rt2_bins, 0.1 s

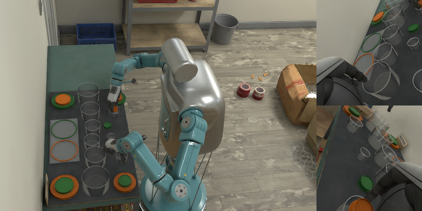R 390 -157 63, 1 2 -100, 50 87 2, 25, tips 15 16 124, 15 67 125, 6 45 63. L 433 242 151, 0 0 -100, -71 71 0, 72, tips 15 12 123, 15 -105 124, 6 -44 74. Base. Camera 565 1296 1515, -20 -69 -69, -98 19 10

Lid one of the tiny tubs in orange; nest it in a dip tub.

0 128 128 128 128 128 128 227 127 119 130 127 136 131 128 128 128 128 118 128 128 128 126 100 128 124 128 128 134 128 128 128 128 128 128 128
